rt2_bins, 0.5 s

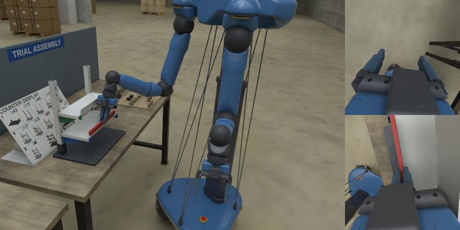R 562 -169 895, 32 15 -94, 70 -70 13, 10. L 377 513 861, 24 25 -94, 77 -64 3, 94. Base. Camera 905 1102 1537, -46 -78 -42, -87 49 4

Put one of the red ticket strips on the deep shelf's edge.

0 128 128 128 128 127 128 187 128 128 128 128 128 128 0 128 128 128
